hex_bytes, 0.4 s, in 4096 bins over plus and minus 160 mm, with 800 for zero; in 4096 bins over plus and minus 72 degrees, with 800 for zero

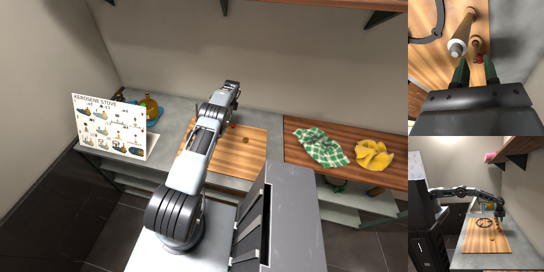R 136 721 718, 0 100 0, 25 0 97, 30. Base. Head -75 52. Camera 836, 0 79 61, 100 0 0

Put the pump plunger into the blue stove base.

8028068AA800800800AD3800800800800800
